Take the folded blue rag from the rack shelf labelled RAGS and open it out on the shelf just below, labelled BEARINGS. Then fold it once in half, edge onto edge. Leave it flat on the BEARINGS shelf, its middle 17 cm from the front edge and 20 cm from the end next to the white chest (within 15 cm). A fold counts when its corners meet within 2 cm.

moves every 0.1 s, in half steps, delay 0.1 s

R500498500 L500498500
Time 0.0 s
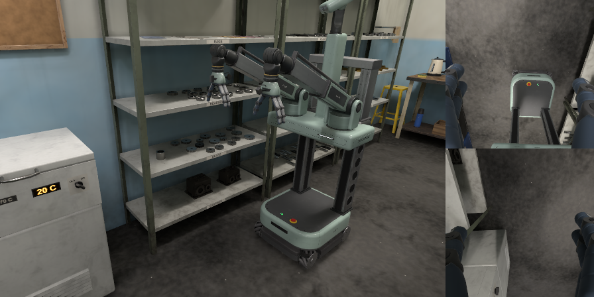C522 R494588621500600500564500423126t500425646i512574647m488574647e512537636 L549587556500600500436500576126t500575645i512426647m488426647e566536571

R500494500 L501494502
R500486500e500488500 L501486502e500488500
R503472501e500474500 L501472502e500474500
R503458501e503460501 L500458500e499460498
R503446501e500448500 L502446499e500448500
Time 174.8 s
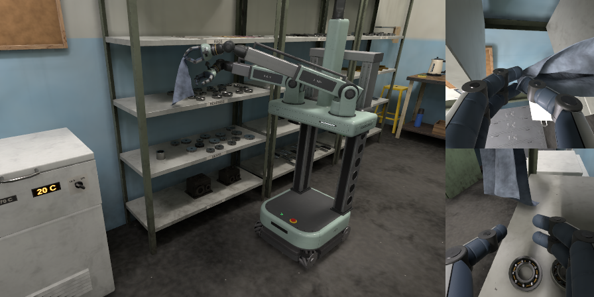C522 R465584730447538424418500557030t500476645i512523647m488523646e519564766 L450541688404525513524597496000t500508646i512496648m488495648e532533677

hold
hold
hold
hold
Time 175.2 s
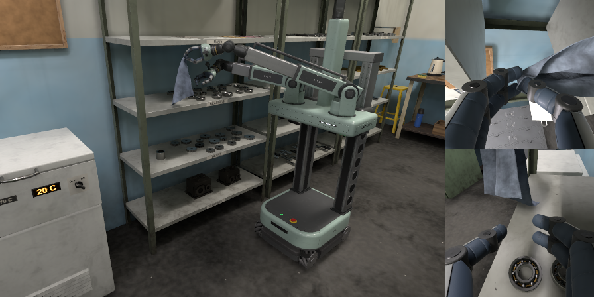C522 R465584730447538424418500557030t500476645i512523647m488523646e519564766 L450541688404525513524597496000t500508646i512496648m488495648e532533677

hold
hold
hold
hold
hold
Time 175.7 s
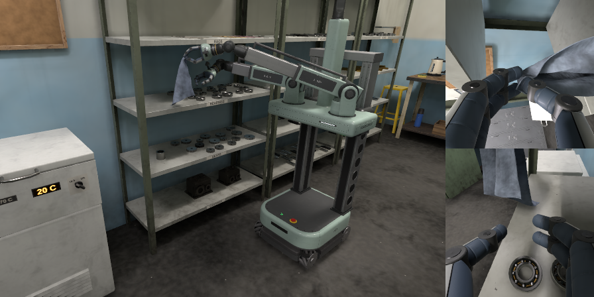C522 R465584730447538424418500557030t500476645i512523647m488523646e519564766 L450541688404525513524597496000t500508646i512496648m488495648e532533677

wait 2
R499496496500498500500
R487496485506488498500
R470496472510474497500
R459496463515466495500
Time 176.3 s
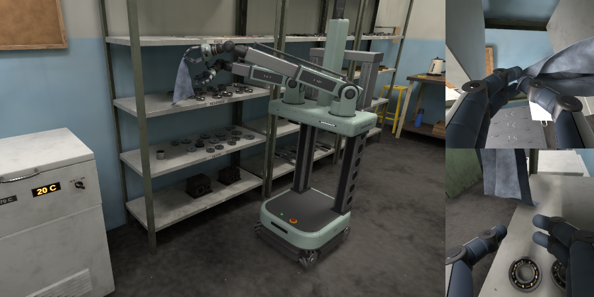C522 R464584730449539423417500555030t500476645i512523647m488523646e518564766 L450541688404525513524597496000t500508646i512496648m488495648e532533677

R455494460515462495500
R455494460515462495500
R455494460515462495500
R455494460517462494500
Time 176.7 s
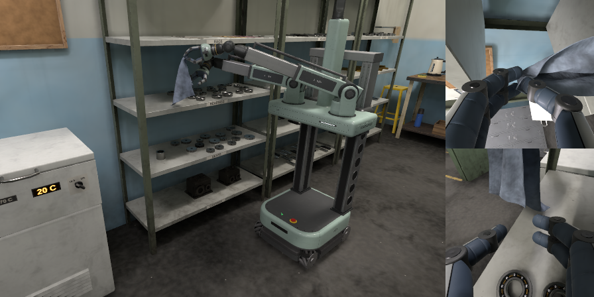C522 R457584723468547418407499536030t500476645i512523647m488523646e500559765 L450541688404525513524597496000t500508646i512496648m488495648e532533677

R458494461515464495500
R472494471511476496500
R487496485506488498500
R498496494
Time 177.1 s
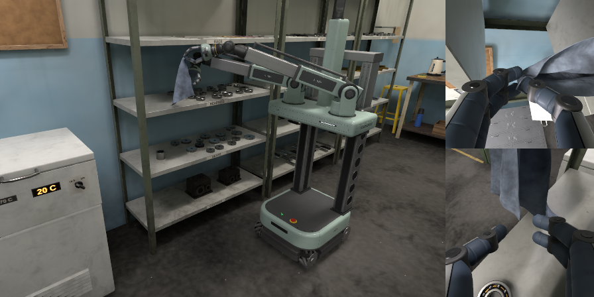C522 R450584717486555417401499517030t500476645i512523647m488523646e481554760 L450541688404525513524597497000t500508646i512496648m488495648e532533677

hold
hold
hold
R502500487498498501500t500501500i500499500
R502504474498494501500t500505499i500495499m500497500
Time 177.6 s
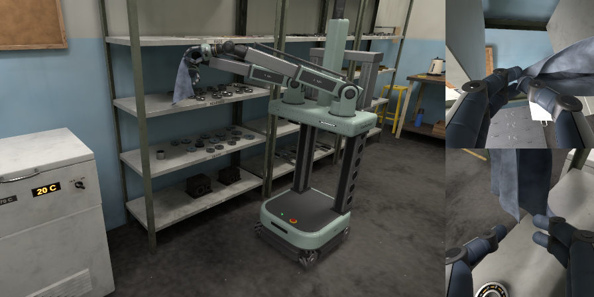C522 R449584716489556418401500514030t500476645i512523647m488523646e480554760 L450541688404525513524597496000t500508646i512496648m488495648e532533677

R503506463497490499500t500502500i500498500m500499500
R502506461497490499500t500506498i500495498m500495499
R502506461497490499500t500501500i500499500m500499500 L501498497
R503506463496490501500t500506498i500495499m500495499
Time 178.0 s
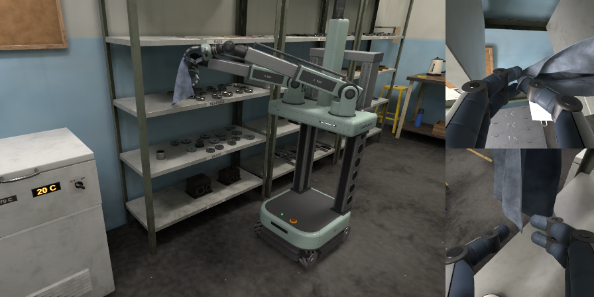C522 R449585711493554416400500508023t500480644i512520646m488521646e478555756 L450541688404525513524597497000t500508646i512496648m488495648e532533677

R503506463496490501500t500500501i500500501m500499500
R503506465498490501500t500505499i500496499m500496499
R502504474t500496502i500502501m500501501
R502500487
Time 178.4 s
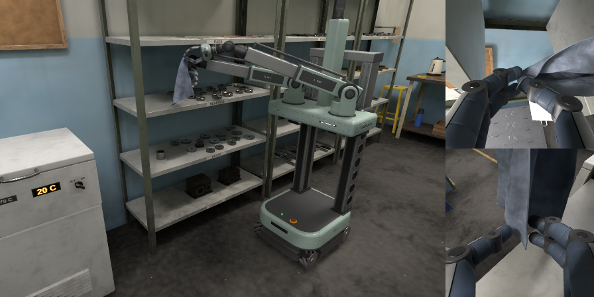C522 R450587704498553415400500502017t500483644i512517646m488518645e476558752 L449541688404525513524597496000t500508646i512496648m488495648e532533677

Rt500496501i500503501
hold
Rm500501500
Rt500505500i500495500m500495500
hold
Ri500495500
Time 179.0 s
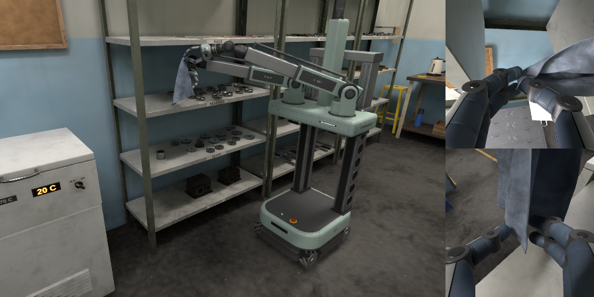C522 R450587704499553415400500502020t500481645i512518647m488518647e475558750 L450541688404525513524597497000t500508646i512496648m488495648e532533677

Rt500505500i500495500m500495500
Rt500505500i500495500m500495500
Rt500505500i500495500m500495500
Rt500505500i500495500m500495500
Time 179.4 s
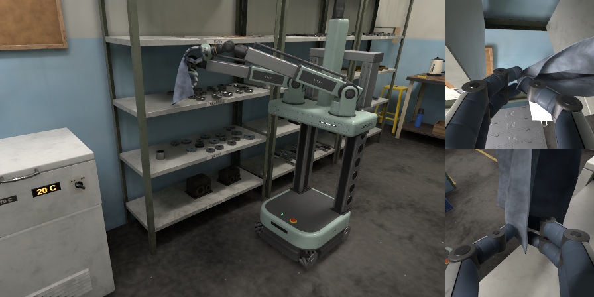C522 R450587704499553415400500502008t500487645i512512647m488512647e475558750 L450541688404525513524597497000t500508646i512496648m488495648e532533677

Rt500505500i500495500m500495500
Rt500505500i500495500m500495500
Rt500505500i500495500m500495500
Rt500505500i500494500m500495500
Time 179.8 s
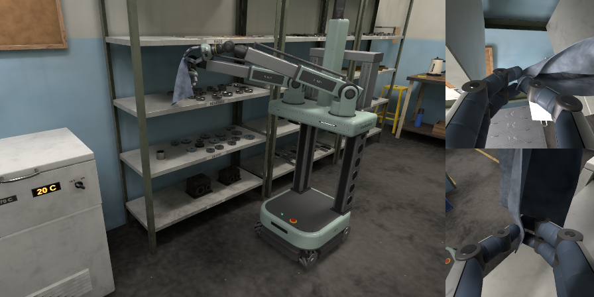C522 R450587704499553415400500502000t500492646i512507647m488507647e475558750 L450541688404525513524597496000t500508646i512496648m488495648e532533677

Rt500506499i500494499m500494499
Rt500505498i500496498m500495498
Rt500511495i500491496m500491496
Rt500515492i500487494m500487494
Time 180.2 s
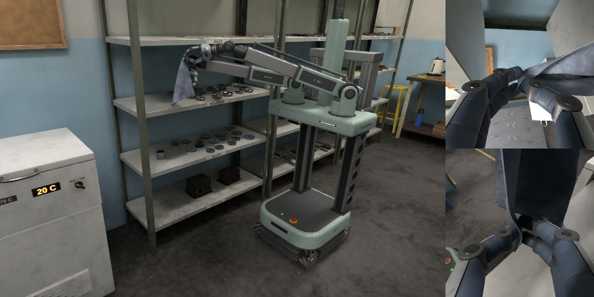C522 R450587704499553415400500502000t500493647i512506648m488506648e475558750 L450541688404525513524597496000t500508646i512496648m488495648e532533677

Rt500516492i500486494m500487494
hold
hold
hold
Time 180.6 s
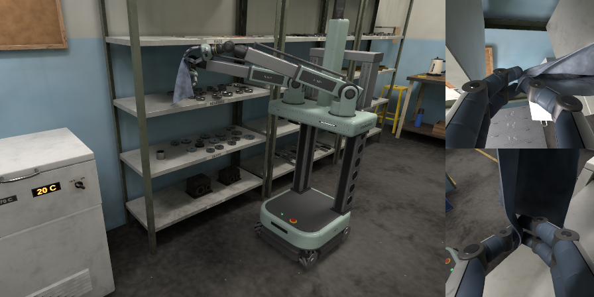C522 R450587704499553415400500502000t500494646i512506648m488505647e475558750 L450541688404525513524597496000t500508647i512496648m488495648e532533677

hold
hold
R494490521497504516500 L506498504
R488482546495508531500 L508500510501500502500
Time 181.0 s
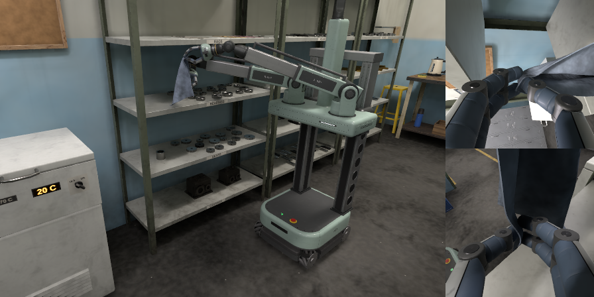C522 R450587704498553415400500502000t500494646i512506648m488505647e475558750 L450541688404525513524597496000t500508647i512496648m488495648e532533677

R483476564495512542500 L509500516
R482474567495514544500 L510502518501502502500
R479474566495514544500 L512502517501502502500
R479472564496514546500 L512504517
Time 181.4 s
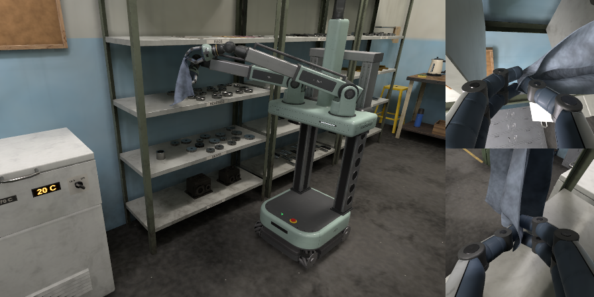C522 R446583715480548414403476509000t500494646i512505648m488505647e481557759 L451542691404524514523597497000t500508646i512496648m488495648e533534679

R479472559500514544500 L512504517501502504500
R480470555503514543500 L513504519
R480470549507516542500 L513506519
R479470545510518543500 L513506521501502502500
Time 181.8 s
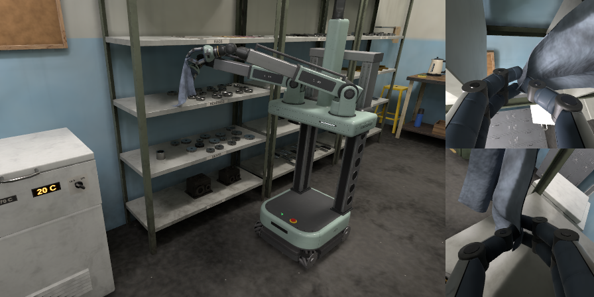C522 R442578726461540417414451517000t500494646i512505648m488505647e488558767 L453543695404522515522598497000t500508646i512496648m488495648e535536681

R480470542510518543500 L513508521
R481468540509518541500 L513508521501502504500
R481466540509518541500 L513508521
R482464535511518541500 L513508521
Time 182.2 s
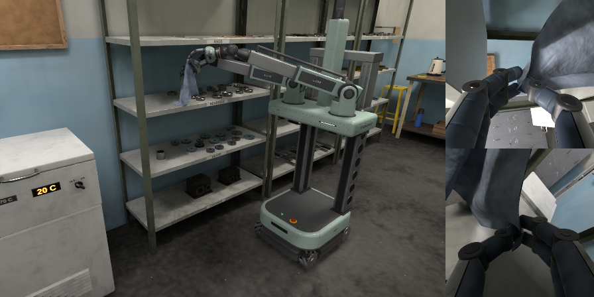C522 R437573734443532424432430521000t500494646i512505648m488505647e494557770 L455544699403520516520598497000t500508646i512496648m488495648e537538684

R483462533513518540500 L515508520501502502500
R485462530515520539500 L515510520
R488460527519520538500 L514510518501500504500
R489460525522522535500 L513510519
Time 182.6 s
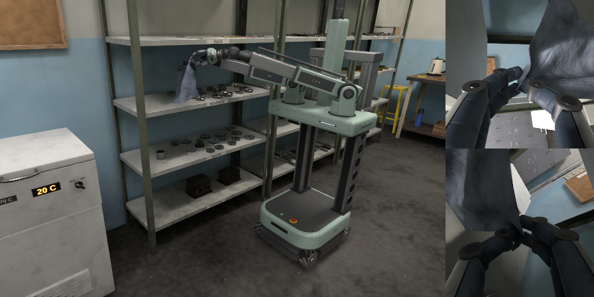C522 R434567740429522434453414521000t500494646i512505648m488505647e500557771 L457546703403519517519598497000t500508646i512496648m488495648e540541687

R492458521524522534500 L513508519501500504500
R494458519525524532500 L513510519
R493458517525524532500 L512510517
R493458517525522532500 L512510517499500503500
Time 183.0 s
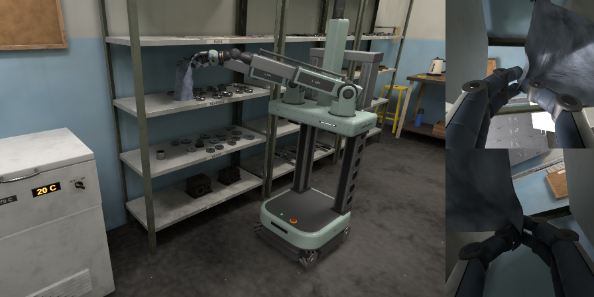C522 R432559745417515447474404513000t500494646i512505648m488505647e505555768 L459548707403517517517598498000t500508646i512496648m488495648e542543690

R494456515523522532500 L512510517
R494458515523522531500 L514510517501500504500
R496470508516516522500 L510506511
hold
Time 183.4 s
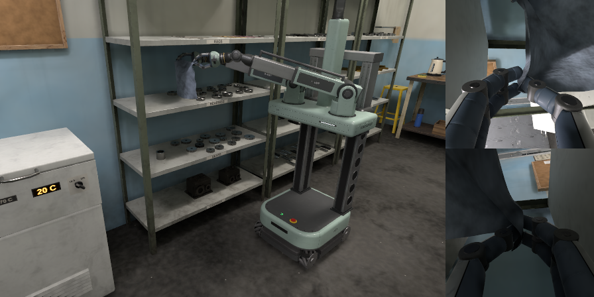C522 R430552748408505460494400501000t500494646i512505648m488505647e509554764 L461551710403516517516599498000t500508646i512496648m488495648e544546693

hold
hold
hold
hold
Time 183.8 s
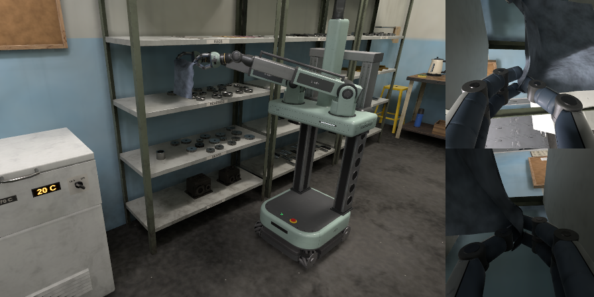C522 R430551749407503462497400499000t500494646i512505648m488505647e509554763 L461551711403516517515599498000t500508646i512496648m488495648e544547694

hold
L501498497
hold
hold
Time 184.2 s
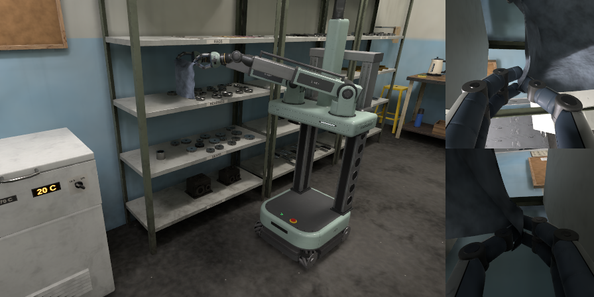C522 R430551749407503462497400499000t500494646i512505648m488505647e509554763 L461551711403516517515599498000t500508646i512496648m488495648e544547694

hold
hold
hold
hold
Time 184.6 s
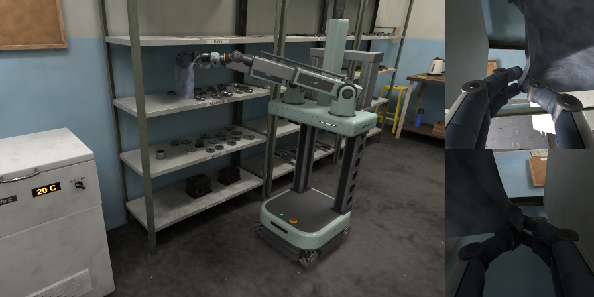C522 R430551748407503462497400499000t500494646i512505648m488505647e509554763 L461551711403516517515599498000t500508646i512496648m488495648e544547694

hold
hold
hold
hold
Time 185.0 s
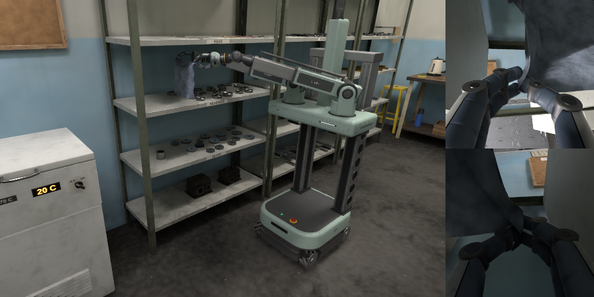C522 R430551749407503462497400499000t500494646i512505648m488505647e509554763 L461551711403516517515599498000t500508646i512496648m488495648e544547694

hold
hold
hold
hold
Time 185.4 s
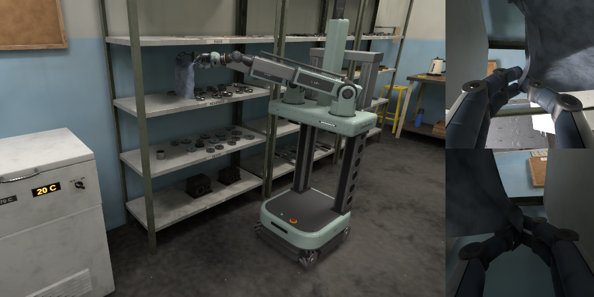C522 R430551749407503462497400499000t500494646i512505648m488505647e509554763 L461551711403516517515599498000t500508646i512496648m488495648e544547694

hold
hold
hold
hold
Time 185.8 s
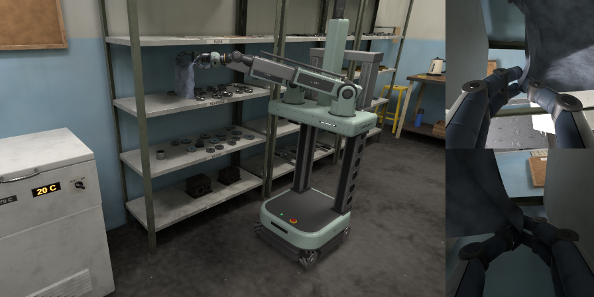C522 R430551748407503462497400499000t500494646i512505648m488505647e509554763 L461551711403516517515599498000t500508646i512496648m488495648e544547694

hold
hold
hold
hold
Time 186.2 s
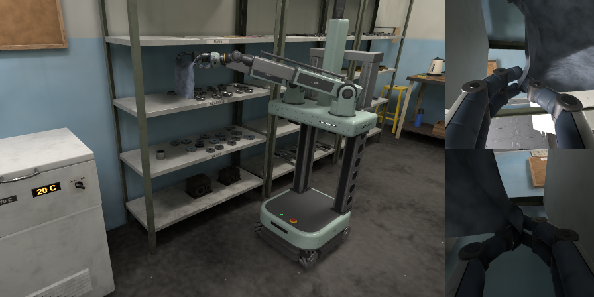C522 R430551748407503462497400499000t500494646i512505648m488505647e509554763 L461551711403516517515599498000t500508646i512496648m488495648e544547694

hold
R501510497 L501510496498502501500
R501522496 L498522494498504501500
R496530493 L494530489498506501500
R492530490 L491530486
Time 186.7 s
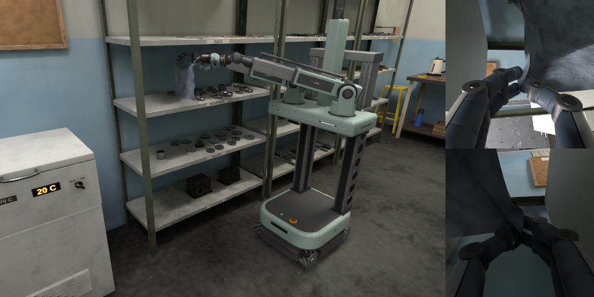C522 R430554748407503462497400499000t500494646i512505648m488505647e509556763 L461553710403515518515599497000t500508646i512496648m488495648e544548693

R484524484502500499500 L486524482
R478518478501500497500 L479518480
R472512473503500495500 L473516475499498498500
R471512469503500495500 L470516472
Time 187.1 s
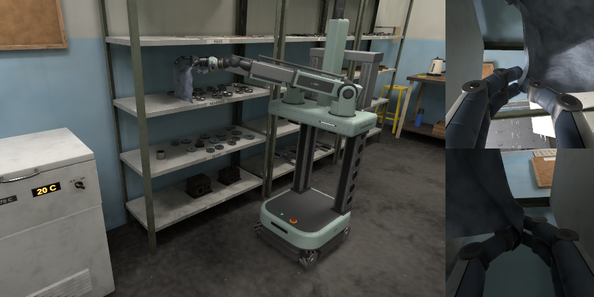C522 R427558746407504462496400498000t500494646i512505648m488505647e507559761 L458558708403515519515599496000t500508646i512496648m488495648e542553690

R469516470504500492500 L469518470
R467520469504500492500 L467520469499500498500
R466526467505500490500 L466526467501500496500
R466532467505500490500 L466532467501498496500
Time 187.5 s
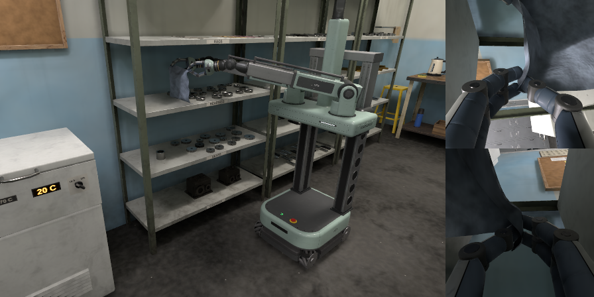C522 R421562741408509462492400496000t500494646i512505648m488505647e502560757 L452562703403517519516599496000t500508646i512496648m488495648e536555687

R466538467505500488500 L467540469
R467542469505500488500 L467546469499496498500
R470548472506500485500 L469552470499496498500
R472552473508500485500 L472556473499496498500
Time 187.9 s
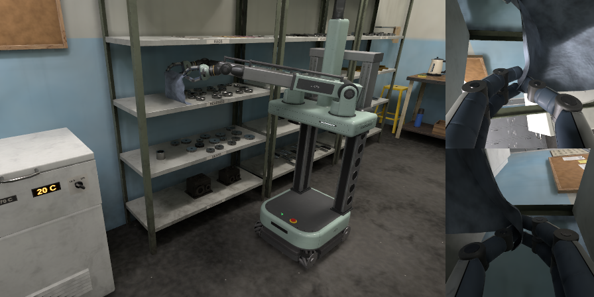C522 R414569736409517463484401494000t500494646i512505648m488505647e495562753 L446569697403519517518598496000t500508646i512496648m488495648e530560683

R478558478507500483500 L478560478499496496500
R481560481507500483500 L481562481
R487560485508500485500 L487562485500498494500
R493556492506500485500 L495558491499498492500
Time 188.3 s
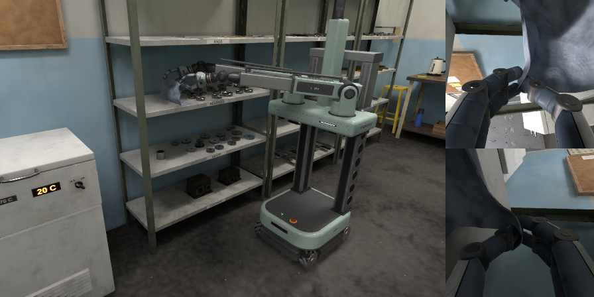C522 R410580732411528463475404490000t500494646i512505648m488505647e490565749 L441580694403521515520598496000t500508646i512496648m488495648e526568681

R501554497506500485500 L501556497499500490500
R505550503506500485500 L505550503499500490500
R507532502 L505534503499500492500
R504516499
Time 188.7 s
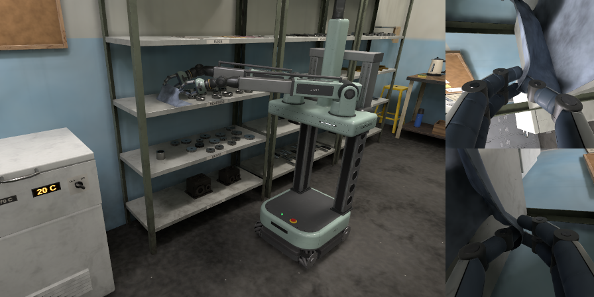C522 R410591732414536465466407486000t500494646i512505648m488505647e487569748 L441591693405526515526596496000t500508646i512496648m488495648e524574680

R502502499
hold
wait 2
R512508511503498495500 L512508511498500492500
R520518523506496487500 L524520524498502486500
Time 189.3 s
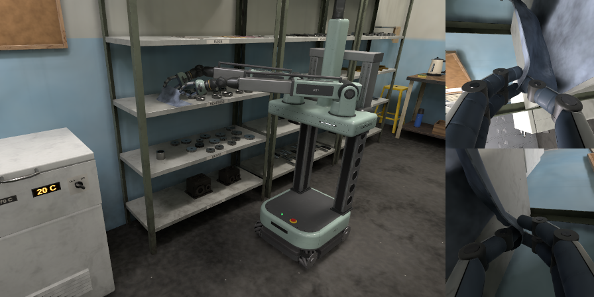C522 R410592732414537465465407486000t500494646i512505648m488505647e487570748 L441592694405528514527596496000t500508646i512496648m488495648e524575681

R525528532507496483500 L532530534498502480500
R525530532508496480500 L530534534497500478500
R524534528508498480500 L526534529497500478500
R521534525509498482500 L523534524498500480500
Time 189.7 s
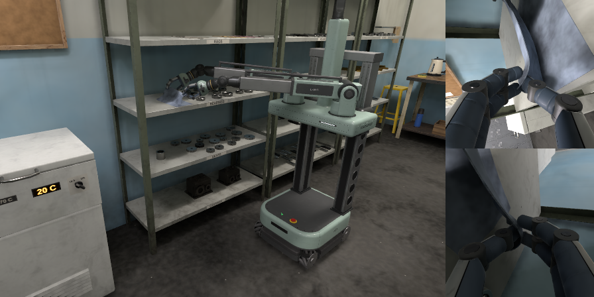C522 R414597737418546464458411482000t500494646i512505648m488505647e488570752 L446597699409538515537593494000t500508646i512496648m488495648e526574685

R517534520508500485500 L519532519498500482500
R513530515506500485500 L514530517497500484500
R510528511506500487500 L510528511498500486500
R507524508506500487500 L508526506498500488500
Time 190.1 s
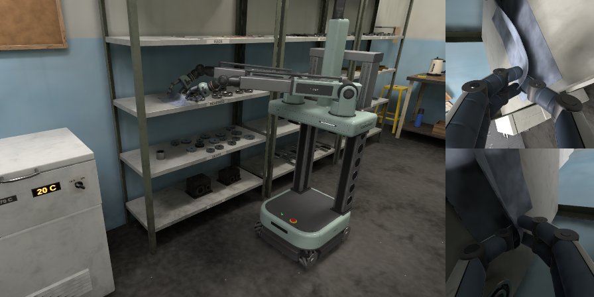C522 R417603741424555466449417478000t500494646i512505648m488505647e488571755 L449603703413548514548588492000t500508646i512496648m488495648e527574689

R504516505 L505516503499500492500
hold
L502500499
hold
